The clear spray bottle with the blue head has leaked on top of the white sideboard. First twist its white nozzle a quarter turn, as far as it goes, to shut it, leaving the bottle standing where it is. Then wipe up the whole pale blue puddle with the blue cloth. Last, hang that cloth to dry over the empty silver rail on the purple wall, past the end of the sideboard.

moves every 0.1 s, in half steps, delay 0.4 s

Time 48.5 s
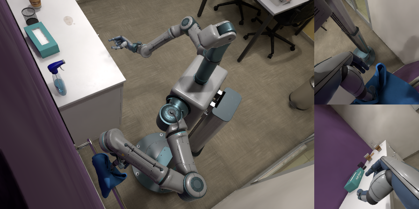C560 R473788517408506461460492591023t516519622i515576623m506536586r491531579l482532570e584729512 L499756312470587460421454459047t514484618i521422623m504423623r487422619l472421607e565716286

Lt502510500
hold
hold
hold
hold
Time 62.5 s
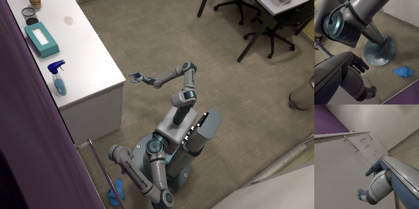C560 R510897528408506461460492591023t516519622i515576623m506536586r491531579l481532570e613830514 L501831339464593493420465451050t515485622i521420623m504420623r487419619l472418606e555811285

hold
hold
hold
hold
L488518511495506494500
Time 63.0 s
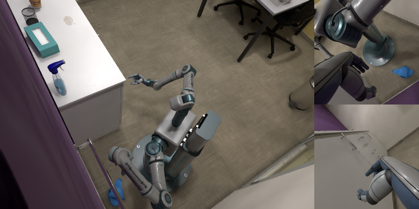C560 R510903528408506461461492591023t516519622i515576623m506536586r491531579l482532570e614838514 L501837339464593492420465451050t515485622i521420623m504420623r487419619l472418606e555819285

L475540523488516487500
L463568537482526479500
L461588549477532472500
L467604547477534475500
L474614539480536480500
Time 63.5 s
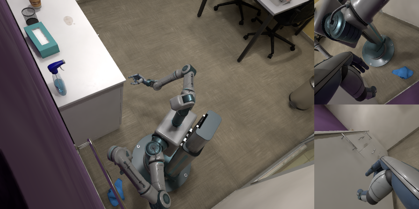C560 R510903528408506461460492591023t516519622i515576623m506536586r491531579l482532570e614838514 L501838340465593492419466452050t515485622i521420623m504420623r487419619l472418606e553818285

L487618532484538482500
L496620525485538483500
R500500500 L505622514488538487500
L511620502492538489500
L514618489497538492500
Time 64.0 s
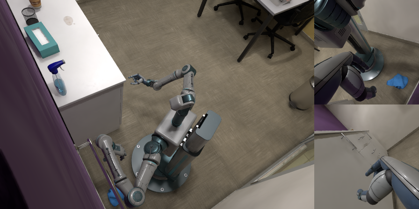C560 R510903528408506461461492592023t516519622i515576623m506536586r491531579l482532570e614838514 L492866352483596479403480488050t515485622i521420623m504420623r487419619l472418606e520820289

L518618477498538494500
L521614465501540494500
L525612459504542495500
L527610453505544494500
L528606450508544494500
